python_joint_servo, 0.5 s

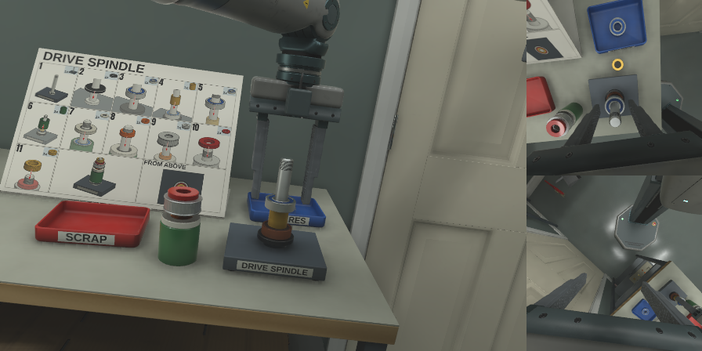R joints -9 145 31 133 -39 64 -129, 372 -238 1244, 0 0 -100, 0 100 0, 128. L joints 89 39 -93 116 -92 87 44, 531 165 990, -1 0 -100, -55 -83 0, 66. Torso joints 759. Base. Camera 79 562 1173, 76 -60 -26, -59 -80 13
right.servo_j([-0.154, 2.534, 0.543, 2.318, -0.674, 1.120, -2.254])
right.gripper.move(0.128)
left.servo_j([1.557, 0.683, -1.621, 2.032, -1.605, 1.526, 0.766])
left.gripper.move(0.066)
torso.move(0.759)
base.move(0.000, 0.000, 0.000)

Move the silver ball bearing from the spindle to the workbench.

left.servo_j([1.537, 0.686, -1.629, 2.033, -1.631, 1.510, 0.766])
